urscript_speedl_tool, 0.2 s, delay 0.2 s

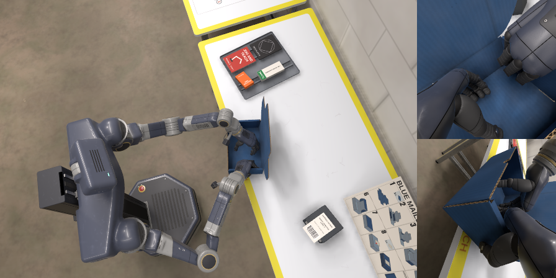R 36 1522 359, 49 87 -5, 1 5 100, 4, tips 17 40 120, 24 59 123, 3 60 128, -14 58 119, -36 57 112. L 25 1530 466, -8 96 -28, -97 -1 23, 63, tips 14 4 124, 21 -74 125, 4 -74 125, -13 -74 122, -27 -76 109. Base. Camera 2353, -10 94 33, 99 10 0

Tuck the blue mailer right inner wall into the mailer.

speedl(in_tool([0.021, 0.005, 0.028, 0.02, -0.02, 0.01]), a=5) # right
rq_move(255) # right
set_thumb([0.000, 0.000, 0.000]) # right
set_index([0.000, 0.000, 0.000]) # right
set_middle([-0.001, -0.008, 0.003]) # right
set_ring([-0.001, -0.003, -0.007]) # right
set_little([0.000, 0.000, 0.000]) # right
speedl(in_tool([0.001, 0.001, -0.001, 0.00, 0.00, 0.00]), a=5) # left
rq_move(88) # left
set_thumb([0.000, 0.000, 0.000]) # left
set_index([0.000, 0.000, 0.000]) # left
set_middle([0.000, 0.000, 0.000]) # left
set_ring([0.000, 0.000, 0.000]) # left
set_little([0.000, 0.000, 0.000]) # left
set_base([0.000, 0.000, 0.00])
